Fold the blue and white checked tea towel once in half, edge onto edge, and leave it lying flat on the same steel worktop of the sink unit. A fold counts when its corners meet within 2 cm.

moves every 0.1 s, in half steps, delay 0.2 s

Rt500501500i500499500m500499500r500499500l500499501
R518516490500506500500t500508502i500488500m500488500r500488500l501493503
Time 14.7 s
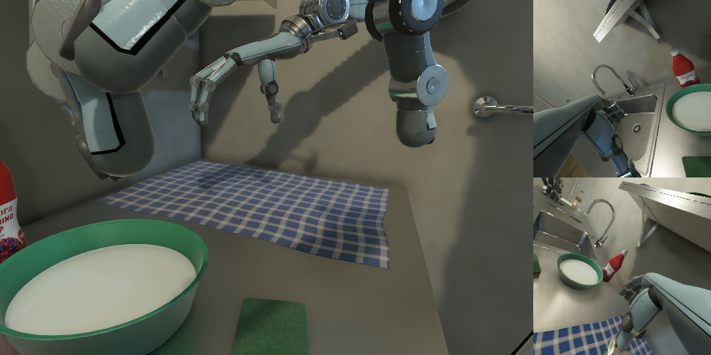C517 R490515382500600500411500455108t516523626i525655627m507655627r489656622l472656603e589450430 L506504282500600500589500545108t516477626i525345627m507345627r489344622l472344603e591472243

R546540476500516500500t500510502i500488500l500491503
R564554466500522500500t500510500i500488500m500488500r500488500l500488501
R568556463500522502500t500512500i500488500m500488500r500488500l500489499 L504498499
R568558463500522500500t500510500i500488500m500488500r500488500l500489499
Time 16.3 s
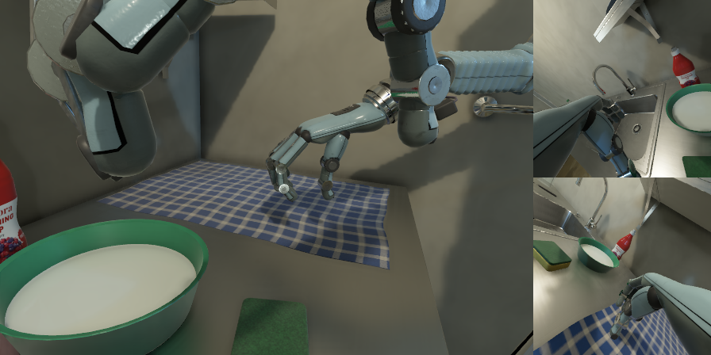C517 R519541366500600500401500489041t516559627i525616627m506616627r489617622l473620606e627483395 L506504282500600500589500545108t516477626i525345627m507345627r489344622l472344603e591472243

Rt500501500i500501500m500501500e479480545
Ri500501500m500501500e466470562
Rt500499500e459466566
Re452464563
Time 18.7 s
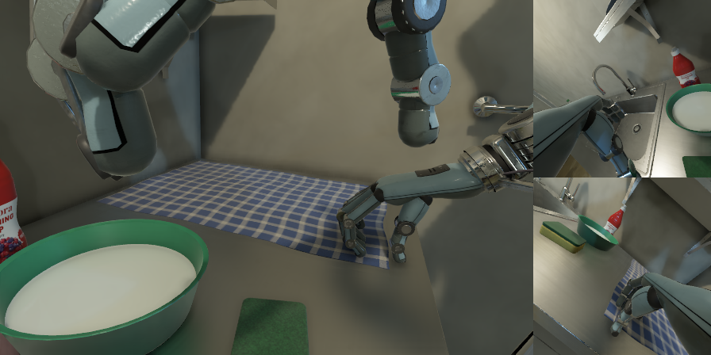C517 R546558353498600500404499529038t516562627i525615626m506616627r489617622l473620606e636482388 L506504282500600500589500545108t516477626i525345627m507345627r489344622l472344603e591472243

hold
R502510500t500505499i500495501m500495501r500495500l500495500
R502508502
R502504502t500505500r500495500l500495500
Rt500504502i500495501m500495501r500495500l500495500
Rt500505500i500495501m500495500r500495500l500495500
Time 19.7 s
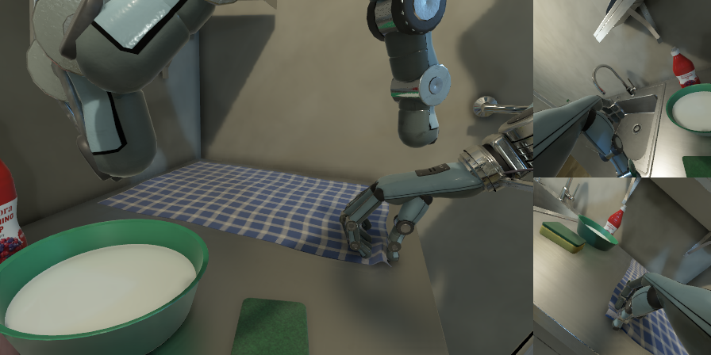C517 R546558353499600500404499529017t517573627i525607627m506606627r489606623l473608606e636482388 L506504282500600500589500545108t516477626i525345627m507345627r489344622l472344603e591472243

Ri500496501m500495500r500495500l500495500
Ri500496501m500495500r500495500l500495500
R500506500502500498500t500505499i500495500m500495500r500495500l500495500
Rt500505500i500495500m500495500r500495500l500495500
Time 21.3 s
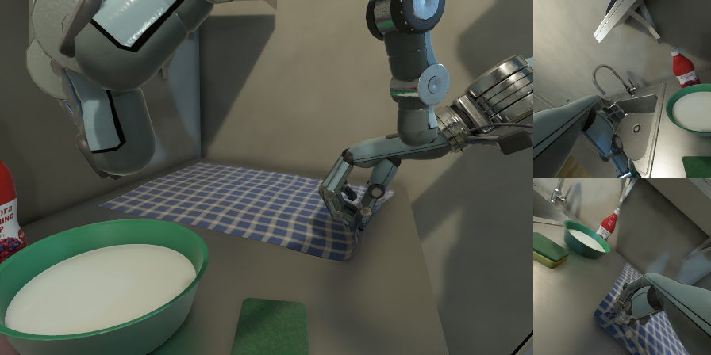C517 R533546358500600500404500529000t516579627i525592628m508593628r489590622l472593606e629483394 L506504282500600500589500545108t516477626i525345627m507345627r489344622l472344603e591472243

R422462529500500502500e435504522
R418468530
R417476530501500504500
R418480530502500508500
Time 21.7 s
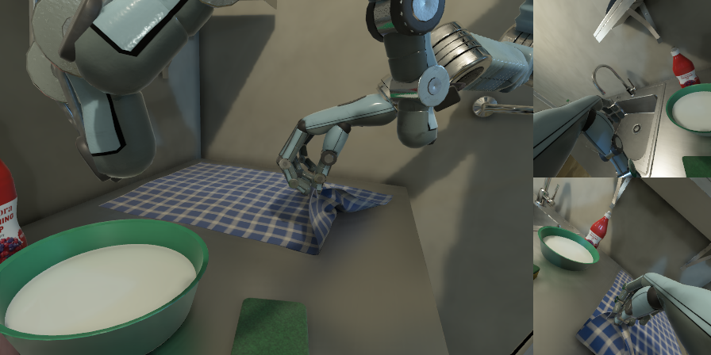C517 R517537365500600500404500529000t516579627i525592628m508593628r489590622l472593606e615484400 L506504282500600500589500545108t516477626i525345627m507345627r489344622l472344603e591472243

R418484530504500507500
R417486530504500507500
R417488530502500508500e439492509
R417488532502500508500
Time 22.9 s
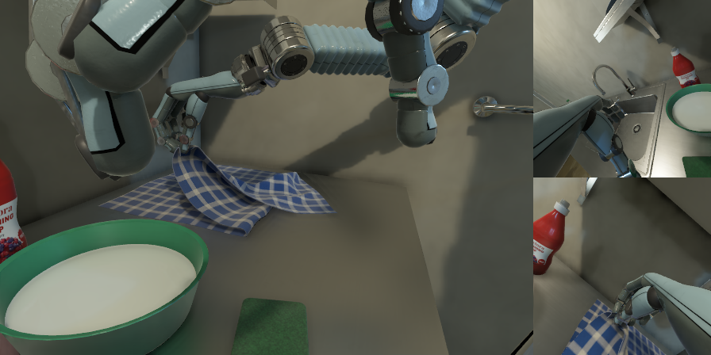C517 R458529387486599504405486528000t516579626i525592628m508593629r489590622l472593606e571479401 L506504282500600500589500545108t516477626i525345627m507345627r489344622l472344603e591472243

R455498518
R487500505
hold
hold
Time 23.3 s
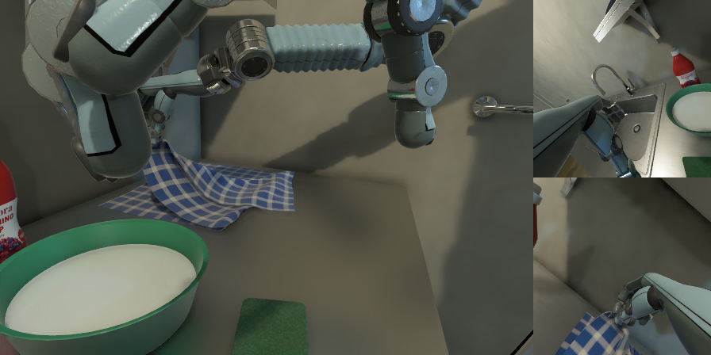C517 R446528391484599505406483529000t516579626i525592628m508593628r489590622l472593606e563477398 L506504282500600500589500545108t516477626i525345627m507345627r489344622l472344603e591472243

hold
hold
hold
hold
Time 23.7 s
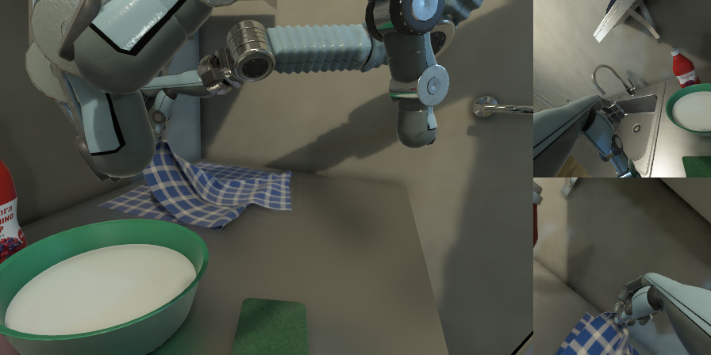C517 R447528391483598505406482529000t516579626i525592628m508593628r489590622l472593606e563477397 L506504282500600500589500545108t516477626i525345627m507345627r489344622l472344603e591472243

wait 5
R500498500e496498511 L500498500e498504498
Re497502513 Le496508499
R500498500e501510512 Le494512499
Re500516510 Le491516498
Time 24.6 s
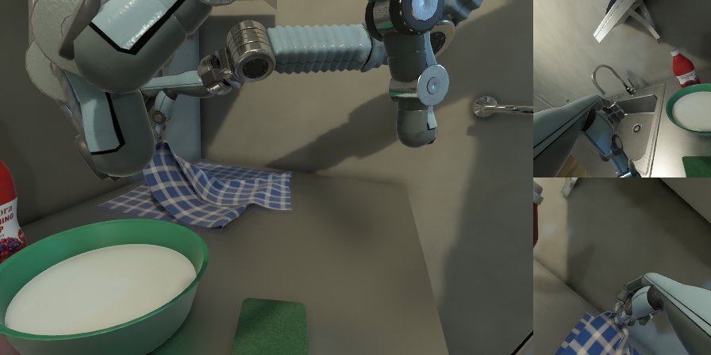C517 R447528391483598505406482529000t516579626i525592628m508593628r489590622l472593606e563477398 L506504282500600500589500545108t516477626i525345627m507345627r489344622l472344603e591473243

R502498500e501518512 Le491518498
Re499520515 Le489520498
Re499524515 L502498500e487524499
Re497526515 L502498500e485526499
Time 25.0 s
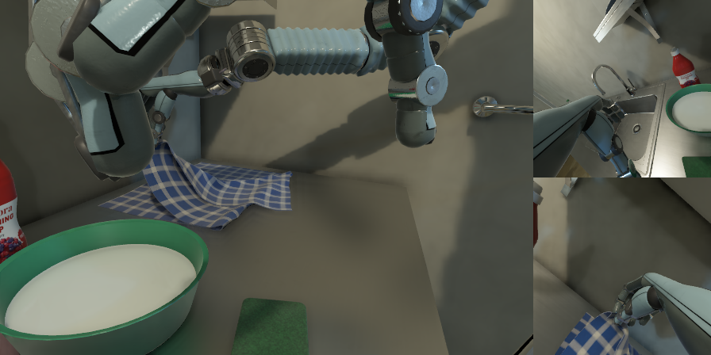C517 R447528391483598505406482529000t516579626i525592628m508593628r489590622l472593606e563481401 L506504282500600500589500545108t516477626i525345627m507345627r489344622l472344603e588477243

R500496500e497526515 Le484524499
Re495526515 Le484524499
Re495526515 Le484526499
Re495526513 Le482526502
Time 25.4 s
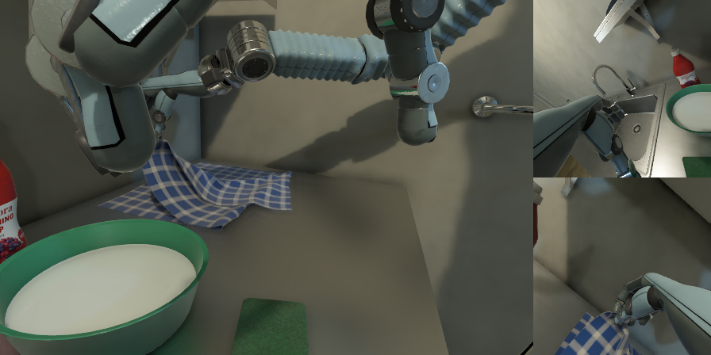C517 R447528391483598505406482529000t516579626i525592628m508593628r489590622l472593606e562486404 L506504282500600500589500545108t516477626i525345627m507345627r489344622l472344603e586482243

Re495526513 Le482524502
Re494526511 Le482524500
Re494524511 Le482524502
Re492524512 Le482522502
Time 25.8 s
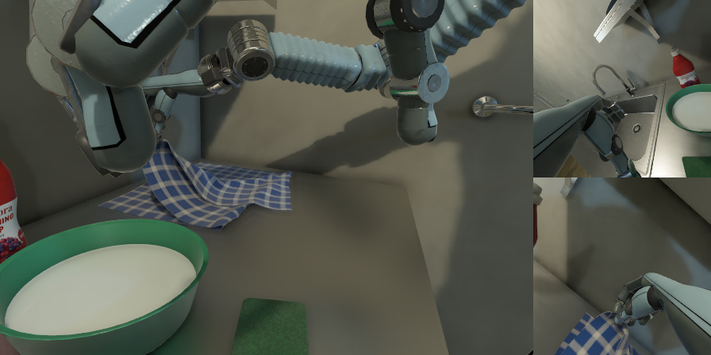C517 R447528391483598505406482529000t516579626i525592628m508593628r489590622l472593606e561491407 L506504282500600500589500545108t516477626i525345627m507345627r489344622l472344603e582487243

R500500500e494522510 Le484520501
Re493518508 L500500500e486518501
Re495514507 Le488514501
Re495514505 Le490512502
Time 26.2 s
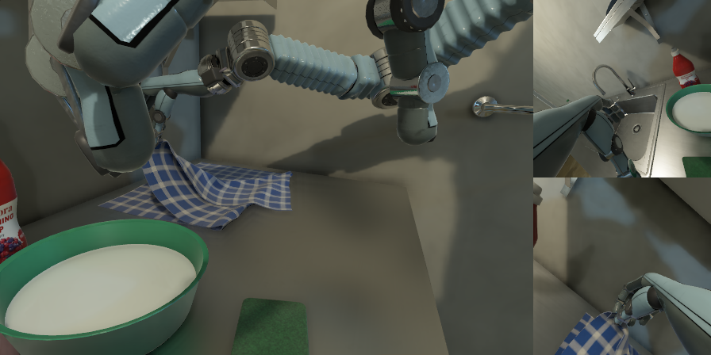C517 R447528391483598505406482529000t516579626i525592628m508593628r489590622l472593606e560497409 L506504282500600500589500545108t516477626i525345627m507345627r489344622l472344603e579492243

hold
R502502500e498508502 L502502500e496506501
Re498506502
hold
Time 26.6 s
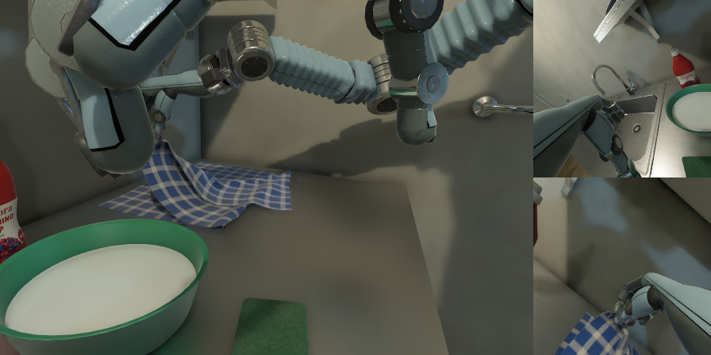C517 R447528391483598505406482529000t516579626i525592628m508593628r489590622l472593606e559500410 L506504282500600500589500545108t516477626i525345627m507345627r489344622l472344603e576495243

hold
hold
hold
hold
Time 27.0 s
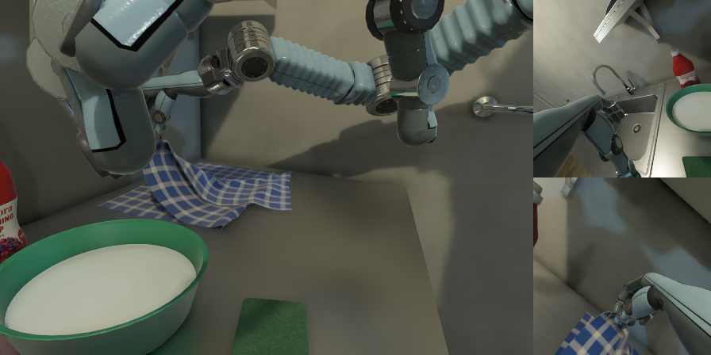C517 R447528391483598505406482529000t516579626i525592628m508593628r489590622l472593606e559500411 L506504282500600500589500545108t516477626i525345627m507345627r489344622l472344603e576495243

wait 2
R480522494500498502500
R461546490501498506500
R457556489502500508500
R459556488502500508500
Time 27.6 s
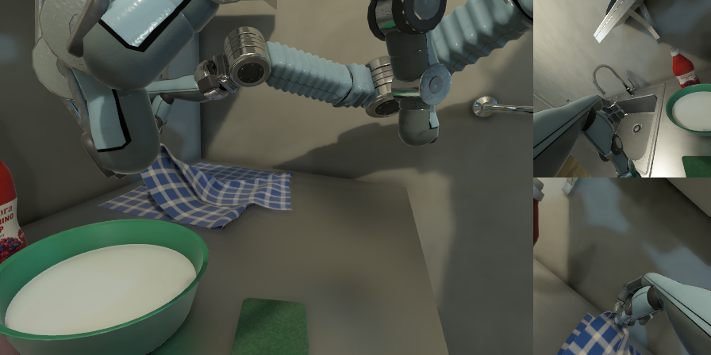C517 R444531391482598505406481528000t516579626i525592628m508593628r489590622l472593606e558501409 L506504282500600500589500545108t516477626i525345627m507345627r489344622l472344603e576495243

R461558492504500507500
R464558493504500507500
R468556495501500506500
R472548496
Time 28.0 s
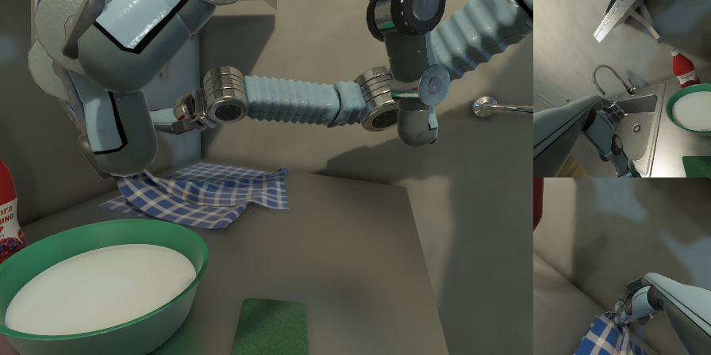C517 R434544389478597507407476528000t516579626i525592628m508593628r489590622l472593606e553506400 L506504282500600500589500545108t516477626i525345627m507345627r489344622l472344603e576496243

R479538498
R485526499
R494514499
R500504500
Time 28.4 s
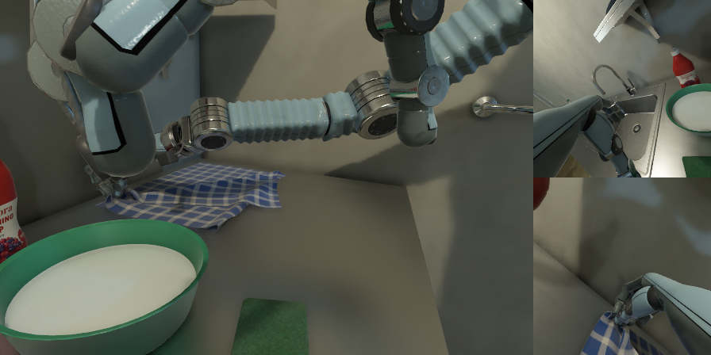C517 R429554389476597507407475528000t516579626i525592628m508593629r489590622l472593606e549509392 L506504282500600500589500545108t516477626i525345627m507345627r489344622l472344603e576496243

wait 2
R500498500
R498496500t500505498i500501499m499500498r500506501l499506501
R496496501t500494500i500513500m499512499r500511501l499516501
R496496501t500487501i501517500m499519499r500523500l500520500
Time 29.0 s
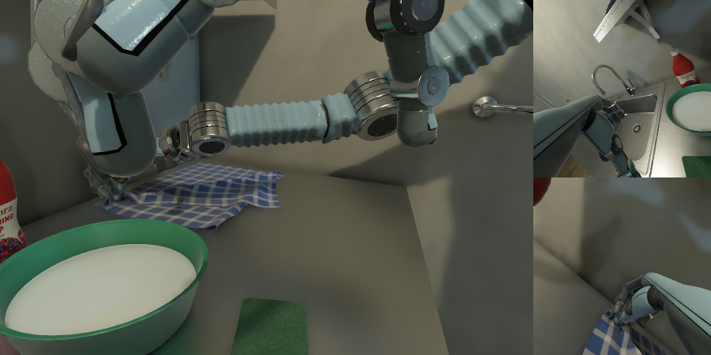C517 R428555389476597507407475528000t516579626i525592628m508593629r489590622l472593606e548509390 L506504282500600500589500545108t516477626i525345627m507345627r489344622l472344603e576496243

R496494501t500485501i500519500m499518500l501516499
Rt500487501i499511500r500513499l501510499
R498496500t500495501m500504500
R498494500t500498500
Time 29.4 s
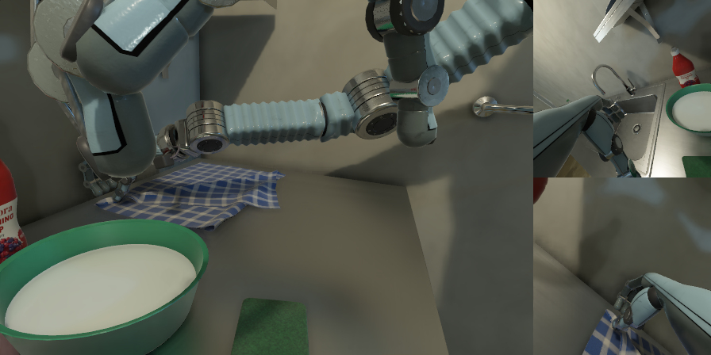C517 R427554389475597507407474528025t516569627i526609628m506611628r489611623l472613607e547508390 L506504282500600500589500545108t516477626i525345627m507345627r489344622l472344603e576496243

R498480500
R502464500
R506450501500504498500
R515444503499510494500
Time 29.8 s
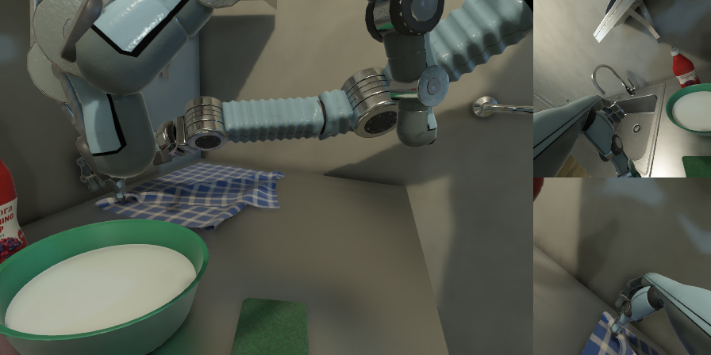C517 R427552389476597507407474528036t516562628i525614628m506615627r489615622l472618606e547507390 L506504282500600500589500545108t516477626i525345627m507345627r489344622l472344603e576496243

R547454510496516493500e520494535
R580470520496520491500
R595482524496520489500
R599490524496518489500
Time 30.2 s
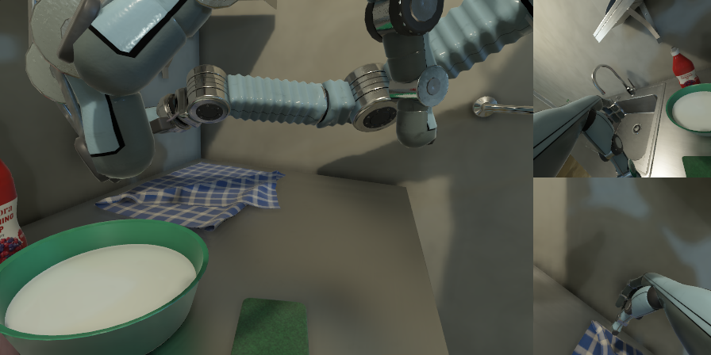C517 R432542390479597508409478535035t516563627i525614628m506615627r489616622l472618606e549506396 L506504282500600500589500545108t516477626i525345627m507345627r489344622l472344603e576495243

R599494524496518491500 L500500498
R599496524496518491500
R600498526496518489500e558506532
R600502526496518489500e558504530
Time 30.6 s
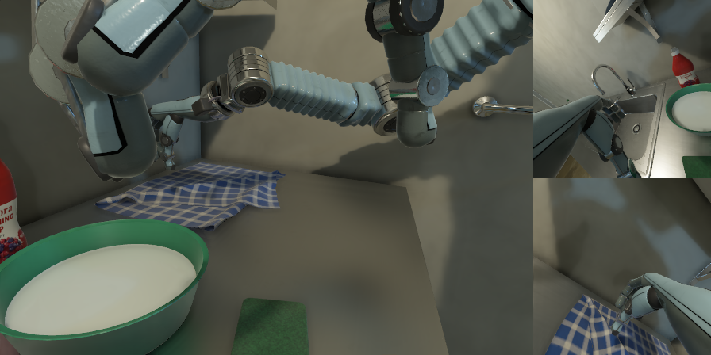C517 R456538396487599507414485549035t516563627i525614628m506615627r489616622l472618606e566510406 L506504282500600500589500545108t516477626i525345627m507345627r489344622l472344603e576495243

R600508526496518491500e560506524
R600514526496518491500
R600518527494520491500
R598524528494520493500
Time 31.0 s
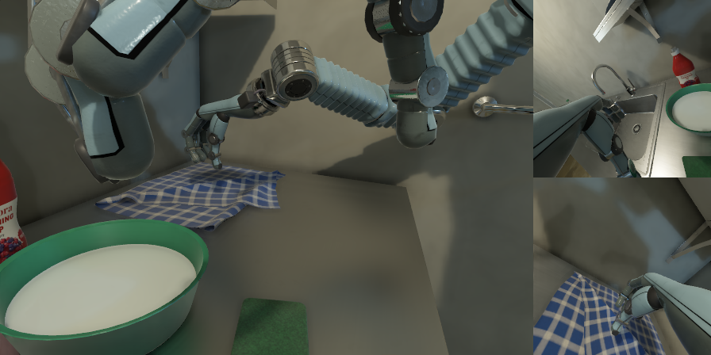C517 R475539400493600504420491559035t516563627i525614628m506615627r489616622l472618606e576511410 L506504282500600500589500545108t516477626i525345627m507345627r489344622l472344603e576496243

R596530526496518493500e573506509
R587530524496516493500e567502506
R554520515497510495500e541502501
R520508506e512500499
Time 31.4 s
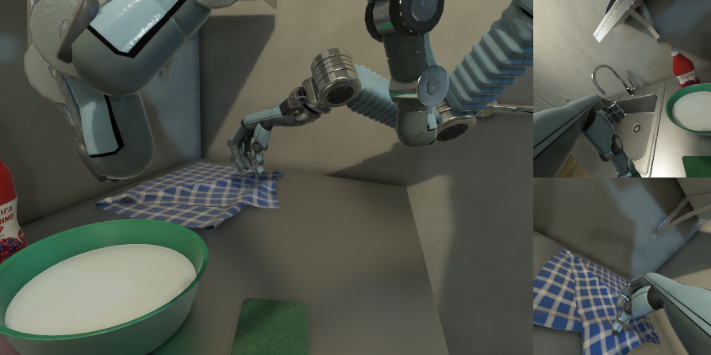C517 R499544406498600501430498571035t516563627i525614628m506615627r489616622l472618606e596513413 L506504282500600500589500545108t516477626i525345627m507345627r489344622l472344603e576496243

R502502502500502498500
hold
R503502495
R509512474500496500500
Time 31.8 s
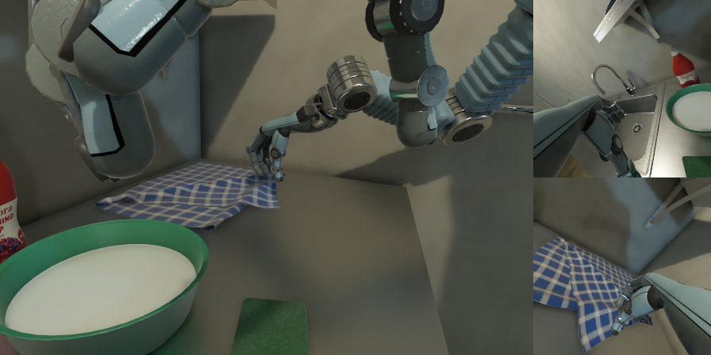C517 R504546407500600500432500573035t516563627i525614628m506615627r489616622l472618606e598513413 L506504282500600500589500545108t516477626i525345627m507345627r489344622l472344603e576496243

R512522452500492500500
R510532453500490500500
R507536468500492500500
R505536487
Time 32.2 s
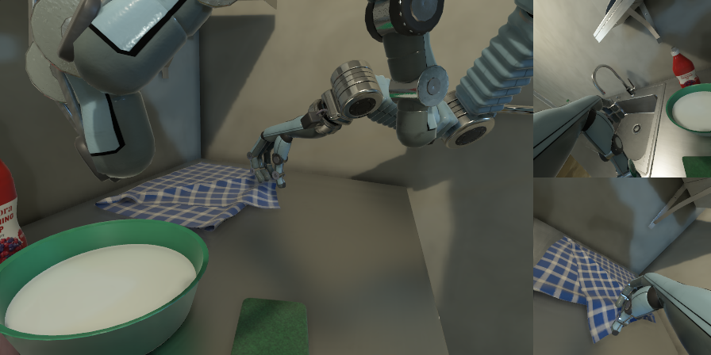C517 R505549402500600500430500571035t516563627i525614628m506615627r489616622l472618606e599515411 L506504282500600500589500545108t516477626i525345627m507345627r489344622l472344603e576496243

R503530495500498500500e508500498
R502524500
R500516500
hold
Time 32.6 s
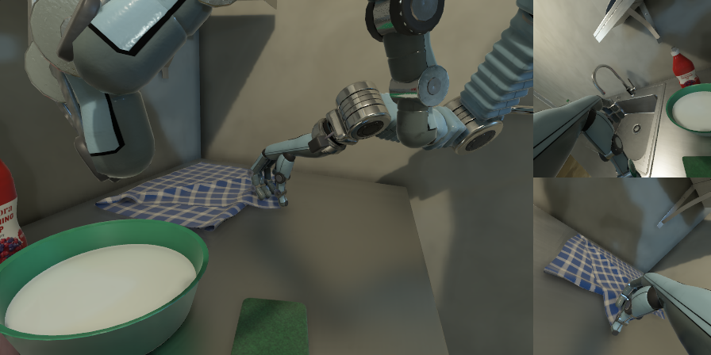C517 R506557398500600500427500569035t516563627i525614628m506615627r489616622l472618606e601517409 L506504282500600500589500545108t516477626i525345627m507345627r489344622l472344603e576495243

R502506500
hold
hold
Rt500504499i500495500m500495500r500495500l500495500
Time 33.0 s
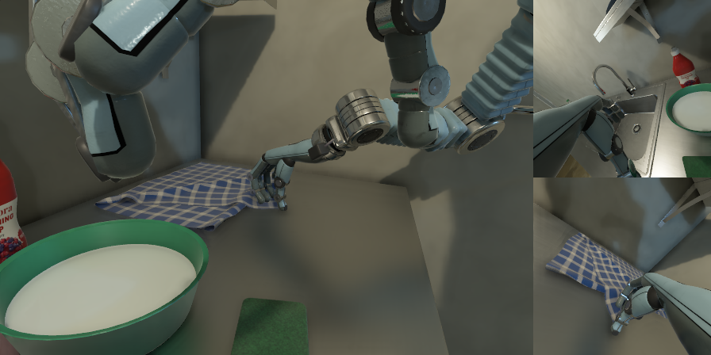C517 R506558398499600500427499569035t516563627i525614627m506615627r489616622l472618606e601517408 L506504282500600500589500545108t516477626i525345627m507345627r489344622l472344603e576495243

hold
Rt500504499i500495500m500495500r500495500l500495500
Rt500504502i500495501m500495500r500495500l500495500
Rt500505500m500495500r500495500l500495500
Rt500505499i500495500m500495500r500495500l500495500
